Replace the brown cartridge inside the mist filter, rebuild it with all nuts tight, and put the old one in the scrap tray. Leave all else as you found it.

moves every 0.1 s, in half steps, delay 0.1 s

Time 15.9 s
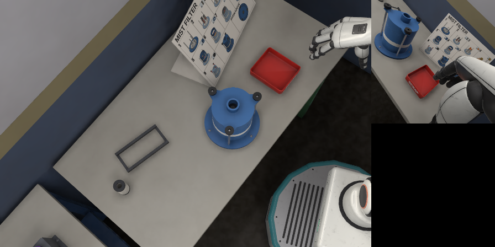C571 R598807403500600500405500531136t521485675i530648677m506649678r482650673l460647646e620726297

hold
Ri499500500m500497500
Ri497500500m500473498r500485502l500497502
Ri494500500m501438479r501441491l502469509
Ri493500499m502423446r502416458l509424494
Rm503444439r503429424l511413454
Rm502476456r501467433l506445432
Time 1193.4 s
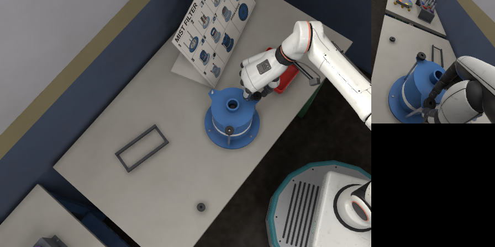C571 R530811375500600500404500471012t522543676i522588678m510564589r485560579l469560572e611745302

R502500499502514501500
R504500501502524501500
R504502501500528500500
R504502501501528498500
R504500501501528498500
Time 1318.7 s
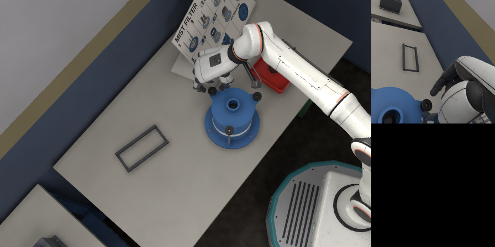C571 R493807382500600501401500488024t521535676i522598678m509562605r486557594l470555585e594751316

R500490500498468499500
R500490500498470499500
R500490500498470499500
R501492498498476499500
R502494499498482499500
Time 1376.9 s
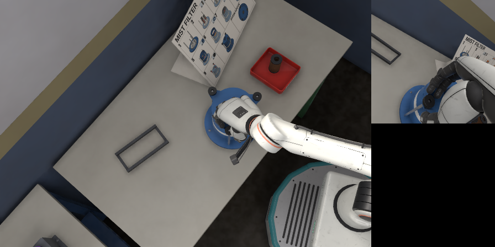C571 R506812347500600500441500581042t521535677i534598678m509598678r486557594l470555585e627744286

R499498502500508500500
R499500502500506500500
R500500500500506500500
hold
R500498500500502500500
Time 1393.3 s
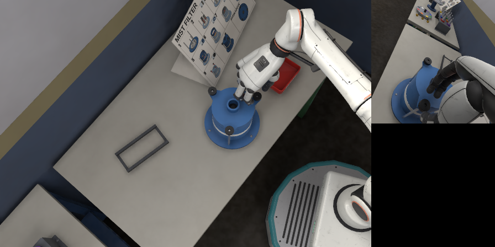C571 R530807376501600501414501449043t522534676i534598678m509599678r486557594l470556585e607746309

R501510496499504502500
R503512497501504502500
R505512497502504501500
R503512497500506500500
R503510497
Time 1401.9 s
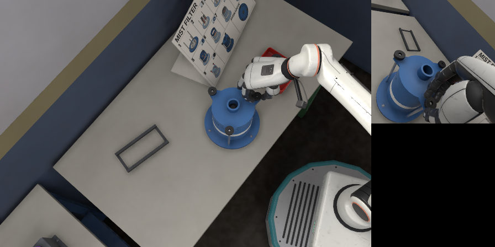C571 R530812375500600501403500523018t519545676i535582678m509586678r486561580l469560572e620743286

R502498501500512500500
R502498499501512498500
R502498499501512498500t509535487
R502498499500512500500
R502498499500514500500
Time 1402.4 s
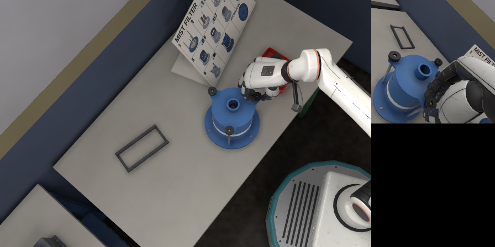C571 R530812375500600500406500533018t520545676i535582678m509586678r486561580l469560572e622743284

R502498499500514500500
R502498499500512500500
R502498499500512500500
R502498499501512498500t510535487i495482493
R501498498501512498500
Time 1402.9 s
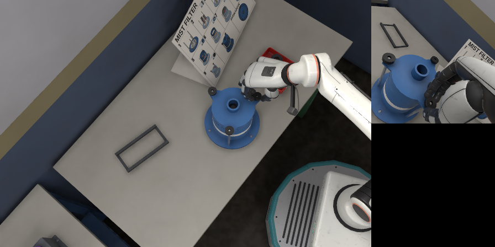C571 R530812375500600500410500544018t520545676i535582678m509586678r486561580l469560572e623744283

R502498499500514500500
R502498501500514500500
R502500501500512500500
R502500499500512500500
R502498499501510498500
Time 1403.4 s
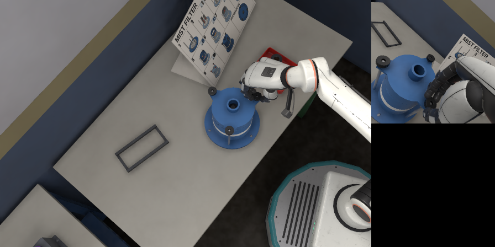C571 R529812375500600500415500553018t520545676i534583678m509586678r486561580l469560572e624744281

R502498499501506498500
R502498499500506500500t511535486m498481491
R502498499500506500500
R502498501500506500500
R502498501500506500500
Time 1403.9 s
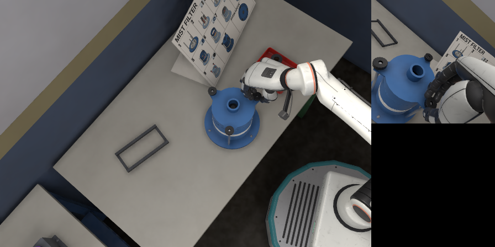C571 R529812375500600500418500557018t520545676i534583678m508586678r486561580l469560572e625744281

R502498501500506500500
hold
R502498501501506498500
hold
R504498501500506500500
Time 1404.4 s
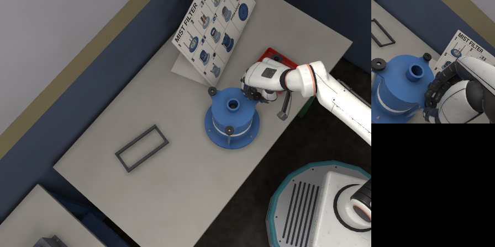C571 R529812375500600501420500560018t520545676i534583678m508586678r486561580l469560572e625744281

R504498501500506500500
R502498501500506500500t512535487i496481492
R502498501500506500500
R502498501500506500500
R502498501501506498500
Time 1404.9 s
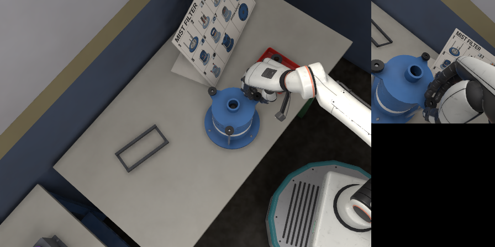C571 R529812375500600500422500563018t520545676i534583678m508586678r486561580l469560572e626744280

R504498501501506498500
R504498501500506500500
hold
hold
R504498501500506500500
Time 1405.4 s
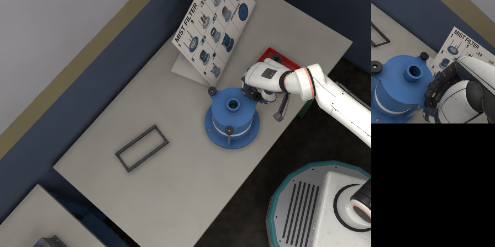C571 R529812375500600501424500565018t520545676i534583678m508586678r486561580l469560572e626744280

R504498501500510500500
R504498501500512500500
R502498501501512498500
hold
hold
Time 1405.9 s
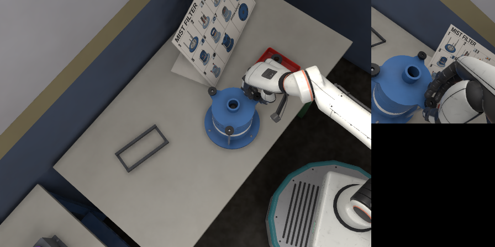C571 R529812375501600501428500570018t520545676i534582678m508586678r486561580l469560572e627744280

hold
R504498501500506500500
R504498501500510500500
R504498501500512500500
R504498501500512500500
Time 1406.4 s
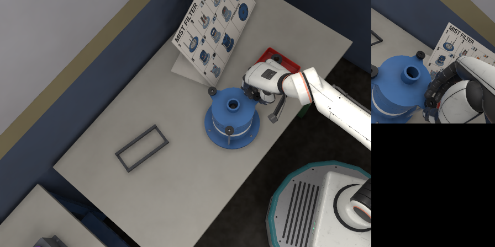C571 R529812375500600501432500573018t520545676i534582678m508586678r486561580l469560572e627744280

hold
hold
hold
R502498501500500500500
hold
hold
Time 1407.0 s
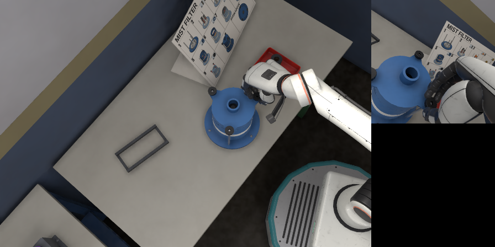C571 R529812375500600501433500574018t520545676i534582678m508586678r486561580l469560572e627744280

hold
R502500501500500500500
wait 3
Rt508525492i497486495m500486494
Rt502507499i499496499m500496499
Rt500499500i500501500m500501500
Rt500499500i500501500m500501500
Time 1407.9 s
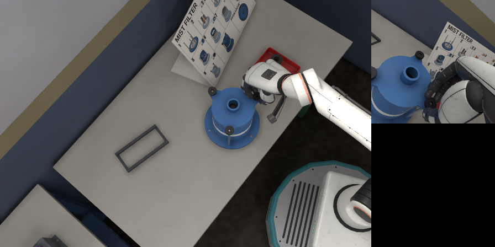C571 R529812375500600501432499573021t519543677i534583678m508587678r486561580l469560572e627744280

Rt501499500i500502500m500502500
Rt501498500i500502500m500502500
Rt501495500i500509500m500506500r500499502l500499502
Rt501490500i500515500m500510500r500496505l501497504
R500498500t501493500i499512500m501509500r500496509l501498506
Rt501497500r500497509l501499506
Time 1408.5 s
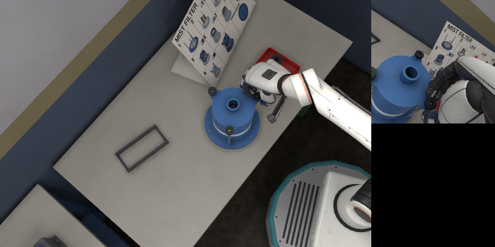C571 R529813375500600501433500574040t521535676i534596678m508596678r486558583l469557575e627744280

Rr500500508l501499507
Rl501498506
Rr500501503
hold
hold
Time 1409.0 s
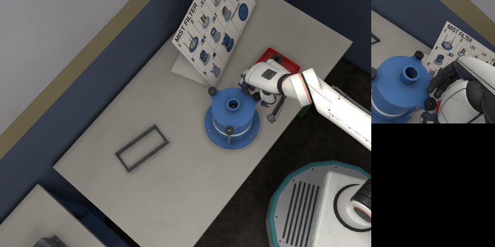C571 R529812375500600501433500574044t521534676i533599678m509599678r486557593l470555584e627744280

R502494499500502500500
R502484499500506500500
R502470501
R502460501
R502456501
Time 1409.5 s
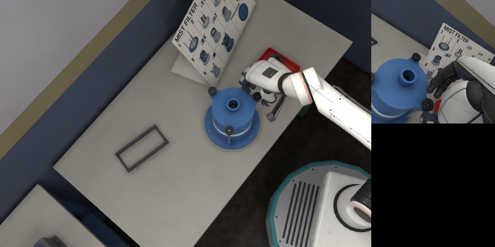C571 R529807375500600501435499576044t521534676i533599678m509599678r486557593l470555584e628744279

R502458499
R500468500498500499500
R499480502
hold
hold
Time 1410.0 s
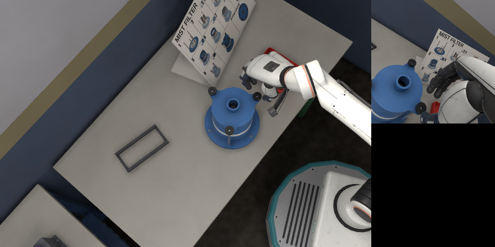C571 R529799375500600500434500576044t521534676i533599678m509599678r486557593l470555584e627744280

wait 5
R502496499500498500500t500494500i500506500m500506499
R507492498500496500500t500489500i500511500m500511499
R514484496500494500500t500484500i500516500m500516500
R519476493500492500500t500482500i500517500m500517500
R523468492500488500500t500482500i500517500m500517500
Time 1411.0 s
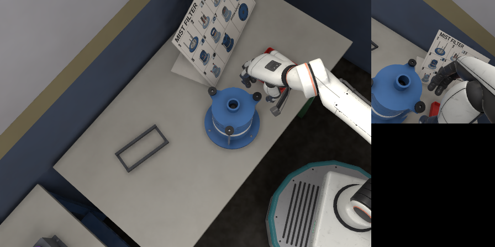C571 R531797375500600500432500573070t521521677i533613678m509613678r486557593l470555584e628744278

R526464491500484500500t500482500i500517500m500517500
R528460492500484500500t500482500i500517500m500517500
R530460490498484499500t500482500i500517500m500517500
R532462491498484499500t500483498m500517500
R529462492498486499500i500506500
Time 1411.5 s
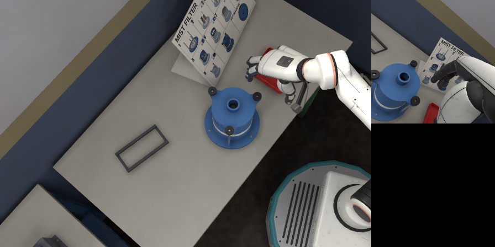C571 R539787372500600500422500562129t521491677i534642678m509640678r486557593l470555584e629745274

R525468493498488499500i500506499
R521474494499490498500
R516484496499492498500
R509490497
hold
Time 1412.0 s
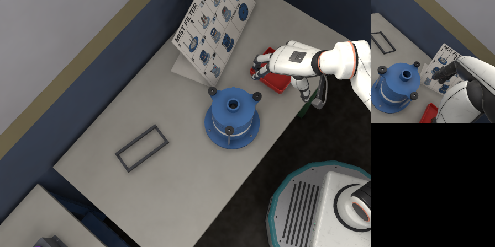C571 R545780370500600500416500554136t521484675i534647678m509649678r486557593l470555584e628745273

R502498501500500500500
hold
hold
hold
hold
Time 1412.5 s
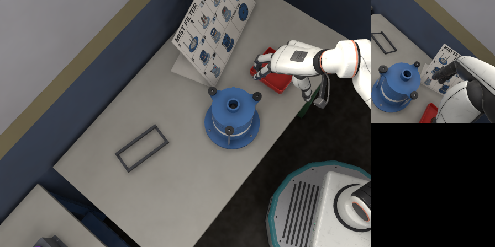C571 R545780370500600500416500554136t521484675i534647678m509649678r486557593l470555584e628745273

hold
hold
hold
hold
hold
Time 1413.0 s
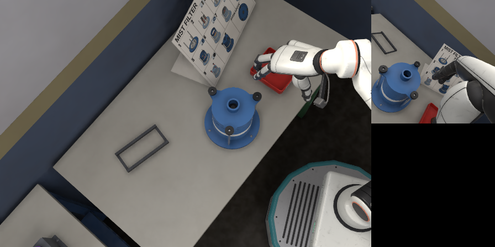C571 R545780370500600500416500554136t521484675i534647678m509649678r486557593l470555584e628745273

hold
hold
hold
hold
hold
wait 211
done
